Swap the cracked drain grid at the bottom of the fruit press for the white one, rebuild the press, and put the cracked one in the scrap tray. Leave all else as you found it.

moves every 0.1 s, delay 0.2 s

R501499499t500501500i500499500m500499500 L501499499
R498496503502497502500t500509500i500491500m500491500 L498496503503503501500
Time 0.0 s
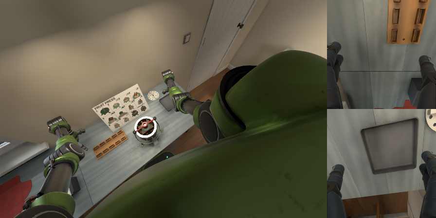C562 R517717395500600500447500585126t500425646i512574647m488574647e527633330 L345717294500600500552500415126t500575645i512426647m488426647e396627257 E468562

R494492509505492506500t500512500i500488500m500488500 L494492510507508502500
R487484518510484510500t500511500i500489500m500489500 L489485520514516504500
R481475527515476514500t500510499i500490499m500490499 L484476528519525506500
R478466531518469515500t500511500i500489500m500489500 L483467532522531509500
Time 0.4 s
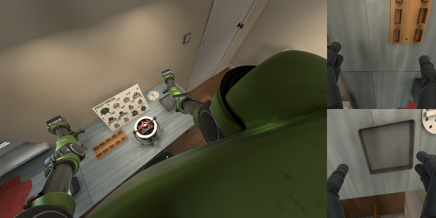C562 R516715398495600504442494581109t500436646i512562647m488562647e527635329 L343715297499600506547506412126t500575645i512426647m488426647e397629256 E468562

R479460531520465515500t500511500i500489500m500489500 L484459531522536511500
R481454526521463512500t500512500i500488500m500488500 L488453527521538513500
R484451521522462510500t500511500i500489500m500489500 L491448522518539515500
R488447515522461506500t500511500i500489500m500489500 L494444515515539517500
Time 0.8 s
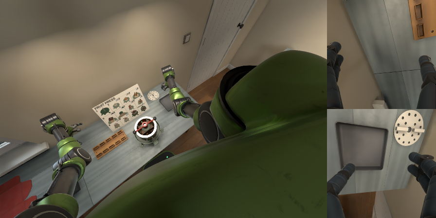C562 R508704408476595518421470553084t500449646i512550647m488550647e528639323 L338704308496595530512530405126t500575645i512426647m488426647e403635251 E468562

R491443510523461503500t500507500i500494500m500494500 L498441509512539519500
R496439501522461498500t500507499i500494499m500494499 L504438499509540520500
R500436491521460495500t500503500i500497500m500497500 L512435488505540521500
R506434480519460491500t500506499i500495499m500495499 L520434476500540522500
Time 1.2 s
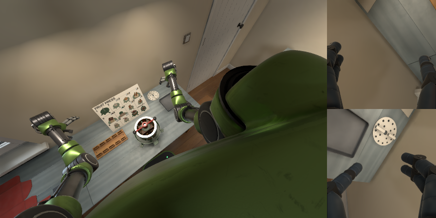C562 R504687413461588527410458508064t500459646i512540647m488540647e530643316 L336686313495589546466542416126t500575645i512426647m488426647e410641245 E468562

R511433470517461487500t500516497i500487498m500487498 L526433467496539522500
R517435462515462483500t500505500i500496500m500496500 L530437461493537522500
R522440458514464480500t500498501i500501501m500501501 L532442457490534521500
R526456460508465478500 L529458457484533517500
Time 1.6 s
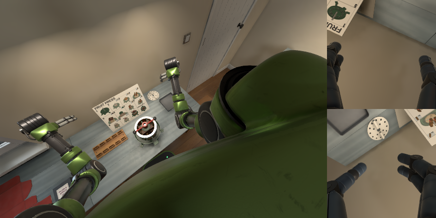C562 R507667406461588527412472463043t500471644i512531645m488531645e532648307 L342666305494588547426528439126t500575645i512426647m488426647e419647238 E468562

R528477465500466475500 L521478459478532511500
R526494474495470475500t500498500 L512495465475529506500
R523502481493476478500 L505503472476524503500
R516503488494483484500 L501504480482517501500
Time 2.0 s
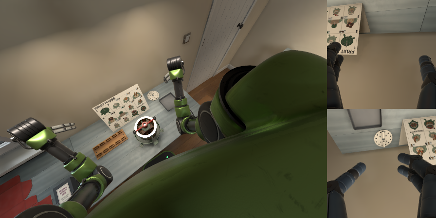C562 R514656395475595519427494431055t500464646i512535647m488535647e533650302 L349656292494595531406506465126t500575645i512426647m488426647e424650234 E468562

hold
L501500493
R503499497
hold
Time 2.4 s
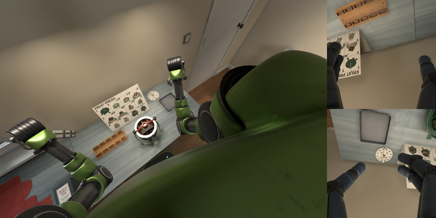C562 R519657391486598511438500422055t500463645i512536647m488536647e533650301 L350657287497598517402500479126t500575645i512426647m488426647e424650233 E468562

hold
hold
hold
B500501500
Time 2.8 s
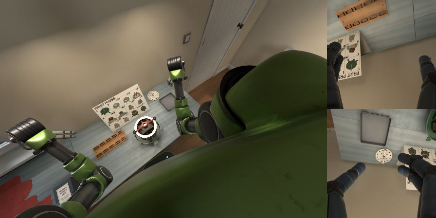C562 R519657391486598511438500422055t500463645i512536647m488536647e533650301 L350657287497599517402500479126t500575645i512426647m488426647e424650234 E468562

B498509503
B494523507
B489538512
B486548515
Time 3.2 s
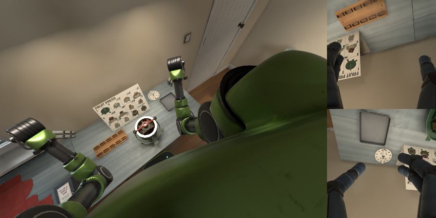C562 R518658390485598510438499422055t500463645i512536647m488536647e531650299 L349657286496599516402500479126t500575645i512426647m488426647e421650231 E468562

B485554517
B485555517
B486550516
B489539513
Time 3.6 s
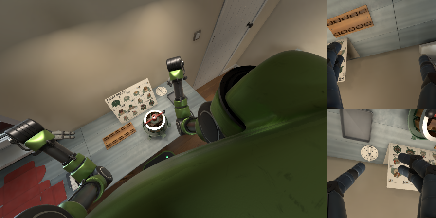C562 R519657391486598511438500421055t500463645i512536647m488536647e534650302 L350658286497598517402501479126t500575645i512426647m488426647e425650234 E468562

B494524508
B498510503
hold
hold
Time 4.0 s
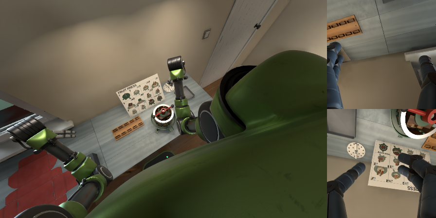C562 R521657393486598511438500422055t500463645i512536647m488536647e536650304 L351658288497598517402501479126t500575645i512426647m488426647e426650236 E468562

hold
hold
hold
hold
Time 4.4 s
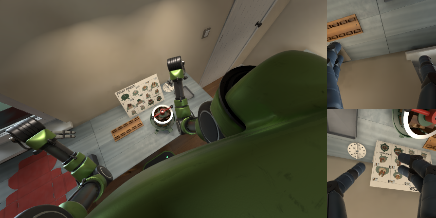C562 R519658391486598511438500422055t500463645i512536647m488536647e532650300 L350657286496599517402500479126t500575645i512426647m488426647e423650233 E468562

hold
hold
hold
hold
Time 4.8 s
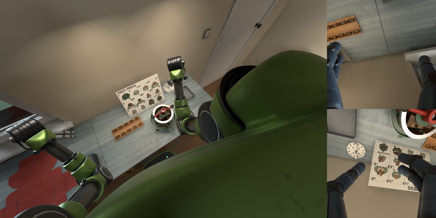C562 R519657391486598511438500422055t500463645i512536647m488536647e534650302 L350657287497599517402500479126t500575645i512426647m488426647e424650234 E468562

hold
hold
hold
R500502499 L500502499
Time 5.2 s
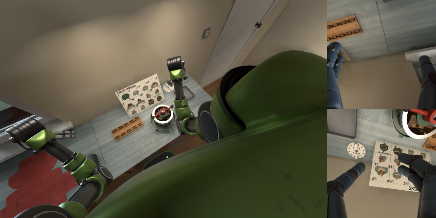C562 R519657391486598511438500422055t500463645i512536647m488536647e533650301 L350657287497599517402500479126t500575645i512426647m488426647e424650234 E468562

R501508499e499508501 L501508499e499508501
R501517499e500517501 L501517500e499517501
R501527499e500525500 L501527499e500525500
R500532499e500529499 L501532499e501529499
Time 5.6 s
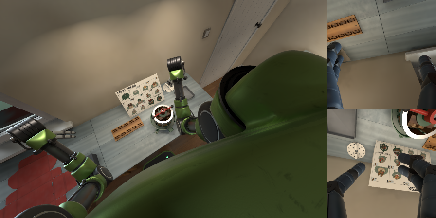C562 R519658391486598511438500422055t500463645i512536647m488536647e533650301 L350658287497599517402500479126t500575645i512426647m488426647e424650234 E468562

R500533499e500530499 L500533499e501530499
R500531499e500530500 L500531499e500530500
R501530499e500529500 L500530499e500529501
R501528499e500528501 L501528499e499528501
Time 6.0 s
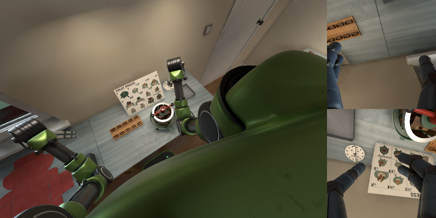C562 R519659391486598511438500422055t500463645i512536647m488536647e533650301 L350659287497599517402500479126t500575645i512426647m488426647e424650233 E468562

R501526499e499528502 L501526499e499528501
R501520499e499526505 L501520499e497526503
hold
hold
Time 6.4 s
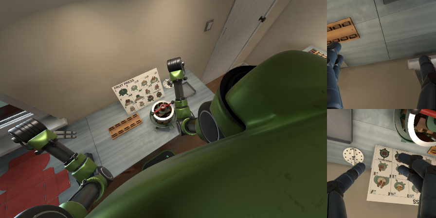C562 R519658391486598511438500422055t500463645i512536647m488536647e533650301 L350658287497599517402500479126t500575645i512426647m488426647e424650233 E468562

R500501499
hold
hold
E503500
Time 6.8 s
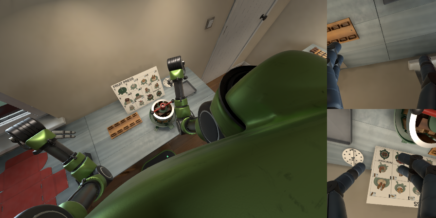C562 R519657391486598511438500422055t500463645i512536647m488536647e533650301 L350657287497599517402500479126t500575645i512426647m488426647e424650234 E468562

E521497
E550494
E579490
E593489
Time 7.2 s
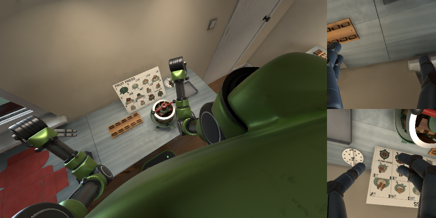C562 R530658389487598512433500426055t500463645i512536647m488536647e538650299 L354657297498599517401500486126t500575645i512426647m488426647e424650239 E472562

E584490
E556493
hold
hold
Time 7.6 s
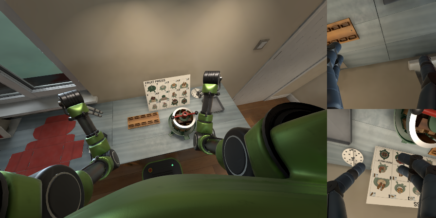C559 R582658369492598516411500454055t500463645i512536647m488536647e558651281 L385658342504599517402500521126t500575645i512426647m488426647e430651264 E492559

hold
hold
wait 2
R510500492500503500500 L514499501499504499500
R522500485500506500500 L529498503499508498500
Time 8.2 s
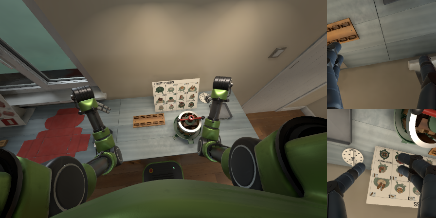C559 R587658365492598516410500457055t500463645i512536647m488536647e560651278 L389658346504599517403500525126t500575645i512426647m488426647e432651266 E494559

R536501475500510500500 L549497505498513497500
R547502467500513500500 L562497506497516497500
R553501463500515500500 L571496508496519496500
R556500461500516500500 L575495509496520496500
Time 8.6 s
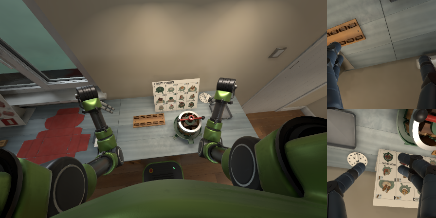C559 R596659360494598517406500465055t500463645i512536647m488536647e562652275 L401658348508599514406503535126t500575645i512426647m488426647e435651266 E494559

R556500461500517500500 L575495510495520496500
R556499462500517500500 L576495510495520496500
R556500461500517499500 L576496508495520496500
R556500460499516499500 L576496506495520496500
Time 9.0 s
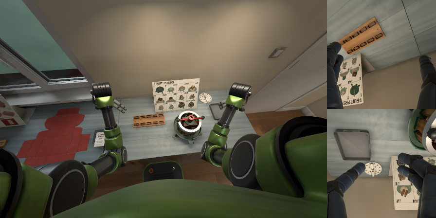C559 R613659348496598518402499482055t500463645i512536647m488536647e565652272 L424656351514599506416508554126t500575645i512426647m488426647e439651269 E494559

R556500459499516499500 L576496503495520496500
R555500460500517500500 L575495501495520496500
R554499461500517500500 L576494498495520496500
R552500462500516500500 L576494496495520496500
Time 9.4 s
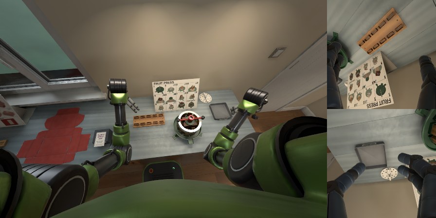C559 R630659336499598518400499499055t500463645i512536647m488536647e569652269 L448655352518598497430514570126t500575645i512426647m488426647e445650272 E494559

R545500466499514499500 L576494493496520496500
R536500472499511499500 L576496490496520496500
R523499482500507499500 L575496487495520496500
L574496484495520497500
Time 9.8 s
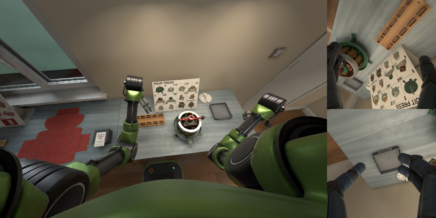C559 R645660325502598518401499515055t500463645i512536647m488536647e574651269 L472654351519597488447520582126t500575645i512426647m488426647e453648276 E494559

L574496482495520497500
L574495480495520497500
L573495478495520497500
L573495475495520497500
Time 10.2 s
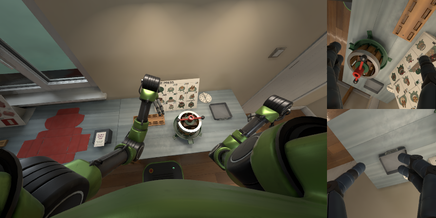C559 R648659323503598518402499518055t500463645i512536647m488536647e575651268 L495653346518596479466526590126t500575645i512426647m488426647e461645278 E494559

L573496474495520497500
L573498473495520497500
L573503474495519499500
L571511476495518502500
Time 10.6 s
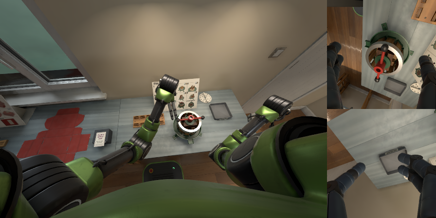C559 R648659323503598518402500518055t500463645i512536647m488536647e575651268 L518652338515594470487532594126t500575645i512426647m488426647e471642279 E494559

L559526480495515506500
L543542485497511509500
L524554490498507508500
L510559494
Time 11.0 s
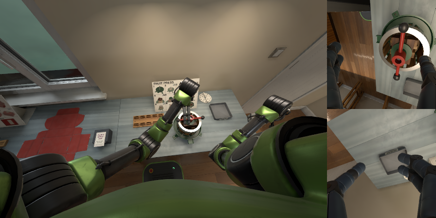C559 R648660323503598518402500518055t500463645i512536647m488536647e574651268 L537658332504593463502537593126t500575645i512426647m488426647e481637279 E494559

L502554496
L499544498
L499528499
L499515499
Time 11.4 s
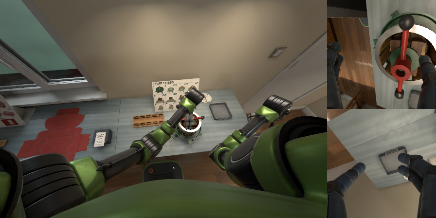C559 R648659323503598518402500518055t500463645i512536647m488536647e574651268 L540675330499592462503538592126t500575645i512426647m488426647e481639276 E494559

hold
hold
hold
hold
